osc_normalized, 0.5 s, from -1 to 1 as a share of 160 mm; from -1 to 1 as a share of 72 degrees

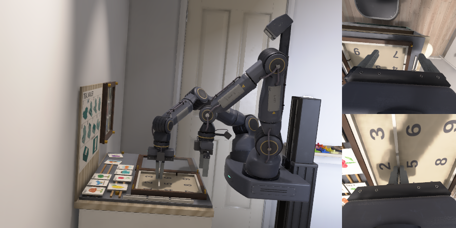R 504 171 893, -1 0 -100, -100 -1 1, 5. L 330 264 961, 0 0 -100, 0 100 0, 110. Base. Camera 521 1636 1332, -3 -99 -11, -100 2 8

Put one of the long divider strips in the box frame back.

[0.012, -0.008, -0.022, 0.000, 0.000, 0.000, 0.92, 0.000, 0.000, 0.000, 0.000, 0.000, 0.000, -1.00, 0.000, 0.000, 0.000]
